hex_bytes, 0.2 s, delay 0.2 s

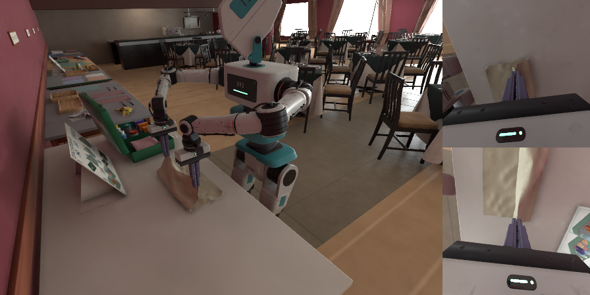R -296 589 1035, 0 100 0, -82 -1 -57, 2. L -123 588 781, 0 100 0, -83 0 -56, 2. Base. Camera 1500, -2 48 88, 100 3 0

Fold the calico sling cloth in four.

7F870B8C6800800800FEF7F37118C8800800800FFF800800800
